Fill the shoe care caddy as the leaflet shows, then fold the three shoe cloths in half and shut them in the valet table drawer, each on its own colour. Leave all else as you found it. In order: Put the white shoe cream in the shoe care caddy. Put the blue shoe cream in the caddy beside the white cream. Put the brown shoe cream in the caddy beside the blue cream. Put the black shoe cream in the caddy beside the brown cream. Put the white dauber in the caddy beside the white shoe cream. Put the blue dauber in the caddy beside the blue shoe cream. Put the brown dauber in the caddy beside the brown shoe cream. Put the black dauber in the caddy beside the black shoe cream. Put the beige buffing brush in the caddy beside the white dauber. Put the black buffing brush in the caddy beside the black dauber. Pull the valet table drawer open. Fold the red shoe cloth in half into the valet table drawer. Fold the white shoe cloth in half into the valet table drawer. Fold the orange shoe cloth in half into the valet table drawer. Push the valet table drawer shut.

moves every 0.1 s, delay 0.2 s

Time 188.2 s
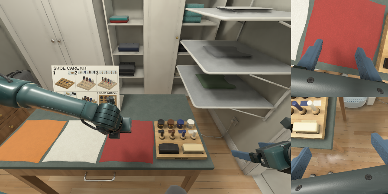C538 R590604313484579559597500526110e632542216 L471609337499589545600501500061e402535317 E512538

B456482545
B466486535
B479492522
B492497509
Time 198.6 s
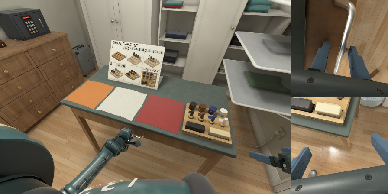C542 R601602301493579561599500512110e629540198 L478665356525566571478575438035e427611253 E520542

hold
hold
hold
L500500500501500500468
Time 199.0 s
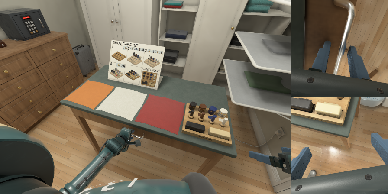C542 R601602301493579561599500512110e629540198 L478665356525566570478575437032e427611253 E520542

hold
hold
hold
L500498501
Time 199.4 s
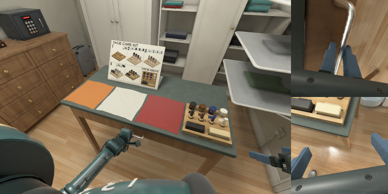C542 R601602301493579561599500512110e629540198 L478665356525566571477575438011e427611253 E520542

hold
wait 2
L498498493
L495498484
L493498477
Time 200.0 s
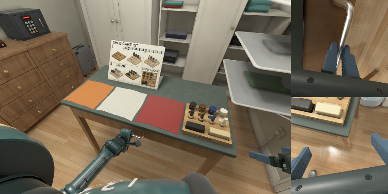C542 R601602300493579561599500512110e629540198 L477665355525566571478575438010e428611253 E520542

L492498474
L491498474e494494474
L491498474
L491498474
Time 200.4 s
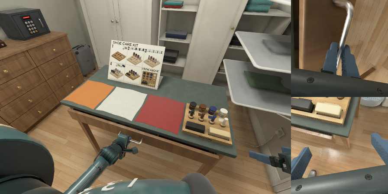C542 R601602300493579561599500512110e629540198 L474665346525566571478575438010e425610245 E520542

L491498474
L491497475
L491497475
L491497475
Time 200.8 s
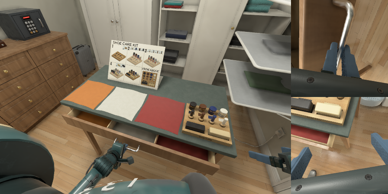C542 R601602300493579561599500512110e629540198 L470665335525566571478575438010e422607234 E520542

L491497475
L491497475
L491497475
L492497478
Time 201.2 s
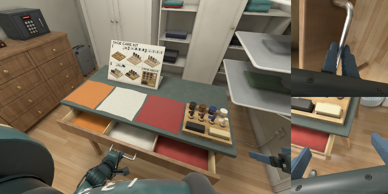C542 R601602300493579561599500512110e629540198 L467665324525566571478575438010e420602225 E520542

L493498482
L496498489
hold
hold
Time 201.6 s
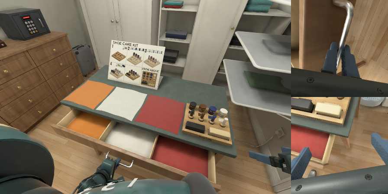C542 R601602300493579561599500512110e629540198 L464665316525566571478575438010e418598217 E520542

hold
L498498496
L497498493
L497498491
L497498492
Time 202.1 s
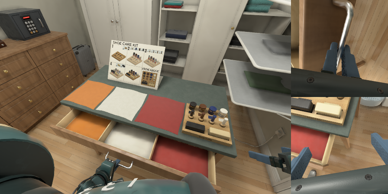C542 R601602300493579561599500512110e629540198 L463665315525566571478575438010e418597216 E520542

L498498494
hold
hold
hold
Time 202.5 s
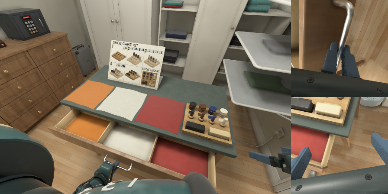C542 R601602300493579561599500512110e629540198 L462665313525566571478575438010e418595214 E520542

L499498498500500501524
hold
hold
hold
hold
